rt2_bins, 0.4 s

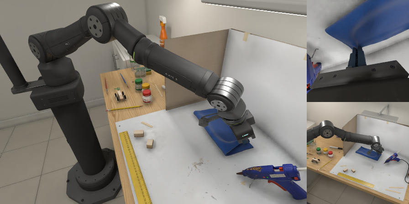R 615 -614 30, 47 -5 -88, 26 96 8, 4. Camera 229 -895 472, 23 79 -57, 94 -33 -6

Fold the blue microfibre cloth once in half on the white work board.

0 133 122 124 128 128 128 247
